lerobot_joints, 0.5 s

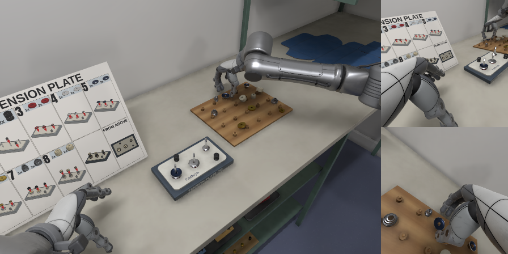R joints 37 66 -36 98 50 -63 42, 704 -455 43, 0 0 -100, 100 -8 0, 42, tips 14 22 134, 25 80 135, 7 79 135, -10 43 71. L joints 62 75 -72 117 -106 26 -134, 532 127 78, -6 -45 -89, -91 40 -15, 104, tips 9 10 133, 25 -112 135, 6 -113 135, -11 -113 131. Torso joints 681. Base. Camera 189 160 601, 56 -47 -68, -67 -74 -4
{"right_j1.pos": 37.1, "right_j2.pos": 66.0, "right_j3.pos": -36.5, "right_j4.pos": 98.1, "right_j5.pos": 49.9, "right_j6.pos": -63.3, "right_j7.pos": 42.2, "right_grip.pos": 40, "right_thumb_x.pos": 13.8, "right_thumb_y.pos": 21.6, "right_thumb_z.pos": 133.7, "right_index_x.pos": 25.3, "right_index_y.pos": 79.9, "right_index_z.pos": 135.5, "right_middle_x.pos": 7.0, "right_middle_y.pos": 79.3, "right_middle_z.pos": 135.1, "right_ring_x.pos": -10.4, "right_ring_y.pos": 43.0, "right_ring_z.pos": 71.3, "left_j1.pos": 62.0, "left_j2.pos": 74.7, "left_j3.pos": -71.6, "left_j4.pos": 117.1, "left_j5.pos": -106.3, "left_j6.pos": 26.1, "left_j7.pos": -133.7, "left_grip.pos": 100, "left_thumb_x.pos": 8.8, "left_thumb_y.pos": 9.9, "left_thumb_z.pos": 133.1, "left_index_x.pos": 24.9, "left_index_y.pos": -112.5, "left_index_z.pos": 134.8, "left_middle_x.pos": 6.5, "left_middle_y.pos": -112.6, "left_middle_z.pos": 135.3, "left_ring_x.pos": -11.4, "left_ring_y.pos": -113.3, "left_ring_z.pos": 131.3, "t1.pos": 681.3, "forward.pos": 0.0, "left.pos": 0.0, "turn_left.pos": 0.0}

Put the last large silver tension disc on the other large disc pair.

{"right_j1.pos": 36.0, "right_j2.pos": 65.0, "right_j3.pos": -37.0, "right_j4.pos": 97.1, "right_j5.pos": 48.4, "right_j6.pos": -61.9, "right_j7.pos": 42.2, "right_grip.pos": 40, "right_thumb_x.pos": 14.0, "right_thumb_y.pos": 21.4, "right_thumb_z.pos": 133.8, "right_index_x.pos": 25.3, "right_index_y.pos": 79.9, "right_index_z.pos": 134.7, "right_middle_x.pos": 7.0, "right_middle_y.pos": 80.2, "right_middle_z.pos": 135.1, "right_ring_x.pos": -10.4, "right_ring_y.pos": 43.4, "right_ring_z.pos": 70.6, "left_j1.pos": 62.0, "left_j2.pos": 74.7, "left_j3.pos": -71.6, "left_j4.pos": 117.1, "left_j5.pos": -106.3, "left_j6.pos": 26.1, "left_j7.pos": -133.7, "left_grip.pos": 100, "left_thumb_x.pos": 8.8, "left_thumb_y.pos": 9.9, "left_thumb_z.pos": 133.1, "left_index_x.pos": 24.9, "left_index_y.pos": -112.5, "left_index_z.pos": 134.8, "left_middle_x.pos": 6.5, "left_middle_y.pos": -112.6, "left_middle_z.pos": 135.3, "left_ring_x.pos": -11.4, "left_ring_y.pos": -113.3, "left_ring_z.pos": 131.3, "t1.pos": 681.3, "forward.pos": 0.0, "left.pos": 0.0, "turn_left.pos": 0.0}
